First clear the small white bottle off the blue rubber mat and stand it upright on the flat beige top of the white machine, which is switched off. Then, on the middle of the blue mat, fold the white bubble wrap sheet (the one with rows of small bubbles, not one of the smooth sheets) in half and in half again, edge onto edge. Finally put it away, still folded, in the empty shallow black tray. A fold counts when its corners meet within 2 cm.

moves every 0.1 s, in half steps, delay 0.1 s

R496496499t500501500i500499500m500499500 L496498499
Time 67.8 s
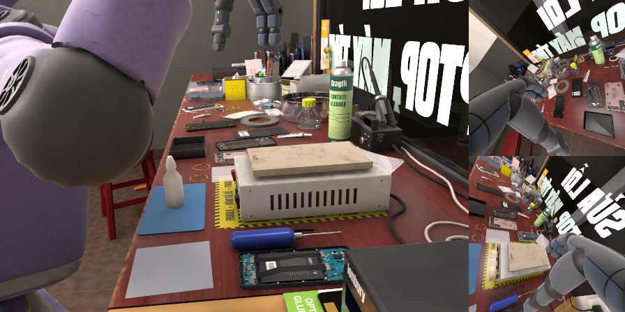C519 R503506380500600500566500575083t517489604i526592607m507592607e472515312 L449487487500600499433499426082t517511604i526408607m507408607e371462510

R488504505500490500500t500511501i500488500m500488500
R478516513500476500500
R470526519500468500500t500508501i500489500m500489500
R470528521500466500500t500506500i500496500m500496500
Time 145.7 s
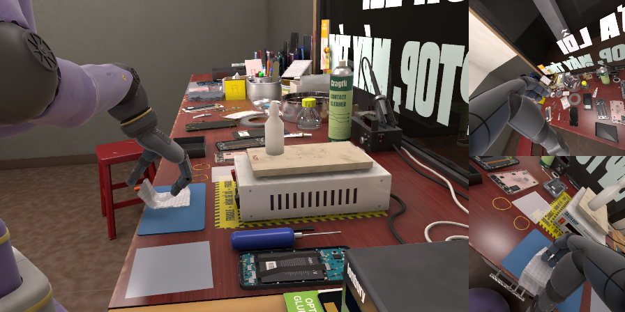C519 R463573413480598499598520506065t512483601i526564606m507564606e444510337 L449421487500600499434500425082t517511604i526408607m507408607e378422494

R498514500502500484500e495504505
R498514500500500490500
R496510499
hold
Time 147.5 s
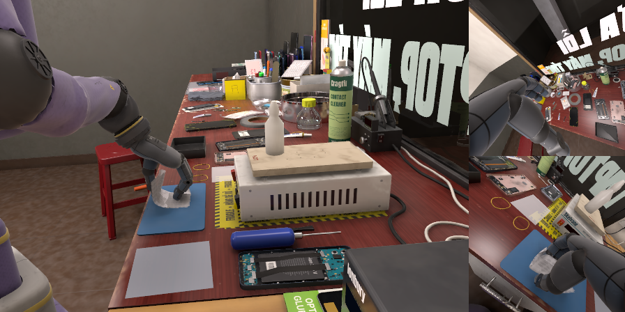C519 R463575413482598499598518506025t518523606i526564606m507564606e445510338 L449421487501600499434500425082t517511604i526408607m507408607e378422494

R504496499498500534500
R503496497498500534500
R503496497498500534500
R504498499498500534500
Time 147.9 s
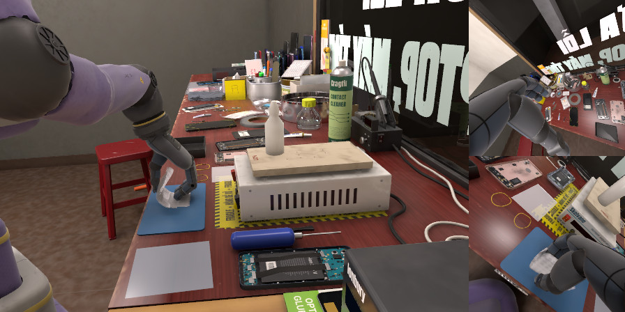C519 R464574413459591498591541505025t518523606i526563606m507563606e450508339 L449421487500600499434500425082t517511604i526408607m507408607e378422494

R504498499498500534500
R504498499498498534500
R504498499498498533500
R500498498499500520500i500502501m500502501
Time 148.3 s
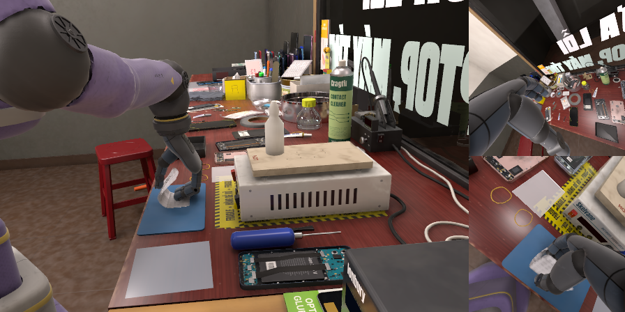C519 R465573413436577496577564505024t518523606i526562606m507562606e453507342 L449421487500600499434500425082t517511604i526408607m507408607e378422495

hold
R496498499499500504500
hold
hold
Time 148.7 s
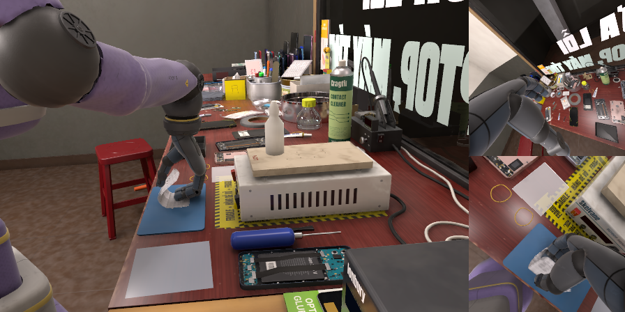C519 R466573413433574496574567504024t518523606i526563606m507563606e454507343 L449421487500600499434500425082t517511604i526408607m507408607e378422495

Rt500505500
Rt503522495
Rt503524493
hold
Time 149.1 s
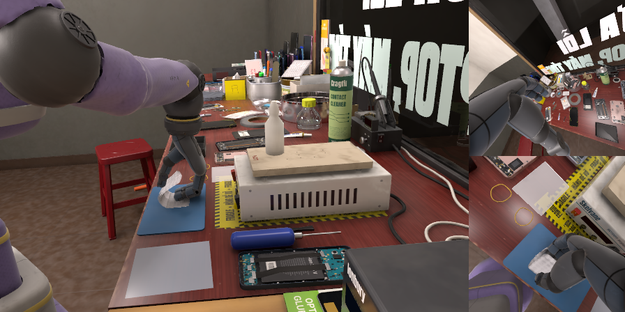C519 R466573413433574496574567504010t520538603i526563606m507563606e454507343 L449421487500600499434500425082t517511604i526408607m507408607e378422494

hold
hold
hold
hold
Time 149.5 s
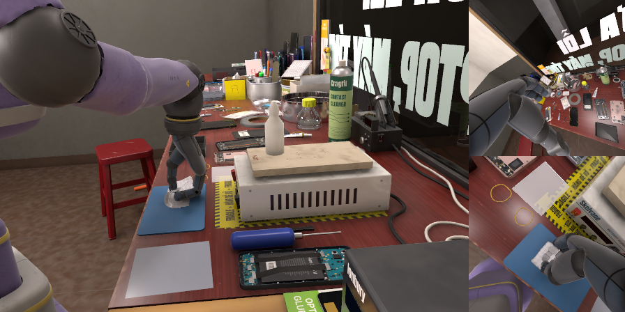C519 R466573413433574496574567504001t521547599i526563606m507563606e454507343 L449421487500600499434500425082t517511604i526408607m507408607e378422494

hold
R492500498501500486500
R488500497503500472500
R486502497502500466500
R486502499502500466500
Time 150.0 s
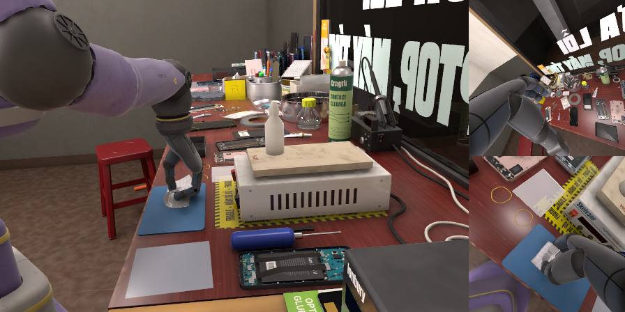C519 R465574413450586497586551505000t521547599i526563606m507563606e452507340 L449421487500600499434500425082t517511604i526408607m507408607e378422494

R486502499502500466500
R488504499502500466500
R488506499502500466500
R490506500502500466500e480508497
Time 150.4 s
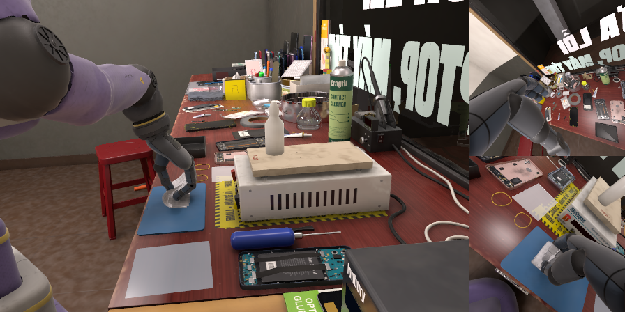C519 R464575413470595498595530506000t521547599i526563606m507563606e447509338 L449421487500600499434500425082t517511604i526408607m507408607e378422494

R490506498502502466500e480508499
R490508498502502466500
R490508498502500466500
R492508498502500467500
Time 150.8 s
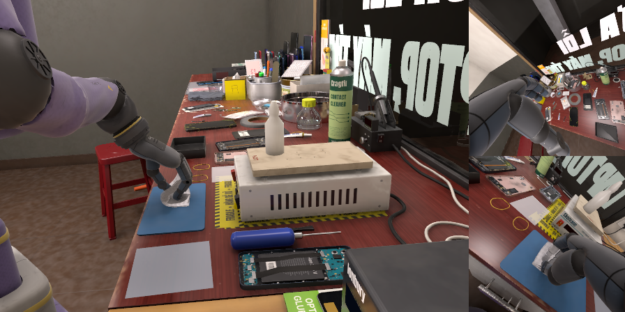C519 R463576413496600500600504506001t521547599i526564606m507564606e442511338 L449421487501600499434500425082t517511604i526408607m507408607e378422495

R494506499501500480500
hold
R499502498500500498500
hold
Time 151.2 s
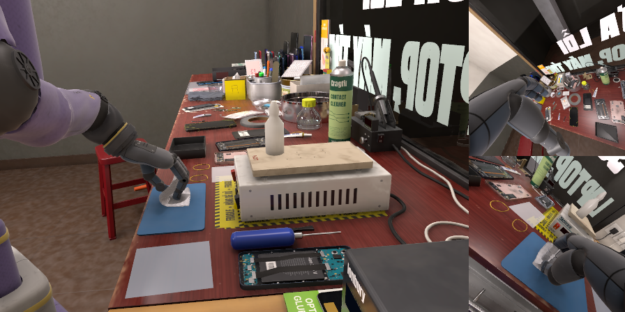C519 R462576413506600500600494506002t521547599i526564606m507564606e439512338 L449421487500600499434500425082t517511604i526408607m507408607e378422495

hold
hold
R499502498
R499504498
R499506498
hold
R499506498
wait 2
R499506498t497480506
Rt497476506
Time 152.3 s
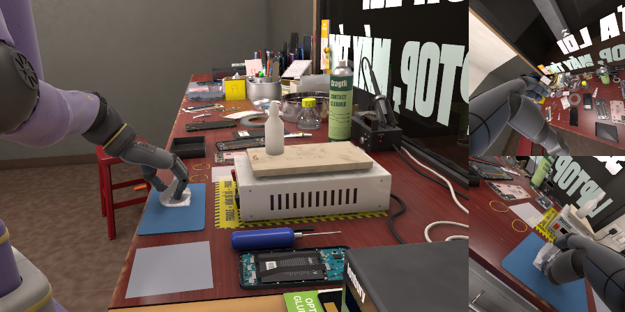C519 R463577413507600500600493506004t521544600i526564606m507564606e439512338 L449421487501600499434500425082t517511604i526408607m507408607e378422495

Rt496471506
Rt496470502
Rt496470501
hold
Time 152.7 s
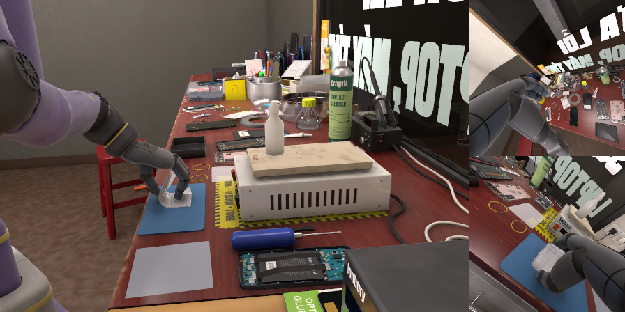C519 R464576413507600501600493505026t518523604i526564607m507564607e440512338 L449421487500600499434500425082t517511604i526408607m507408607e378422495

Rt496477500
Rt495477500
Rt494477499
Rt493478498
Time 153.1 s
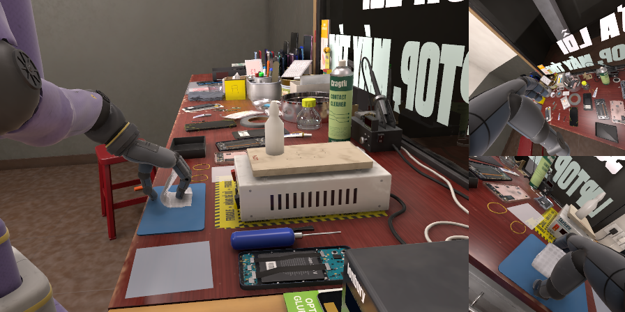C519 R464576414506600501600494505037t516512605i526564607m507564607e440512338 L449421487500600499434500425082t517511604i526408607m507408607e378422495

Rt492478497
Rt492479495
R498498500500500500500t499494499
R500492498500500502500t504504501
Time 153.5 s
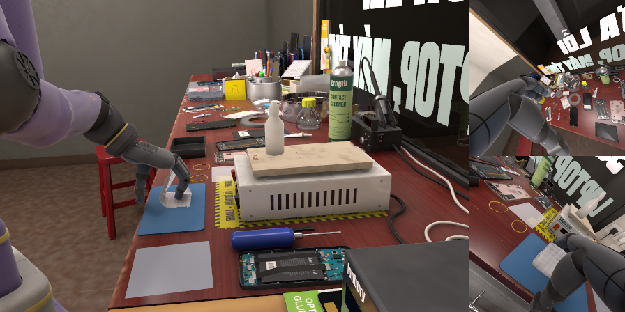C519 R463577413506600501600494506061t508489603i526565607m507565607e440512338 L448421487501600499434500425082t517511604i526408607m507408607e378422495

R503482497499500504500t506510503
R503466497499500504500t505509502
R507450498499500504500t503506501
R509440498
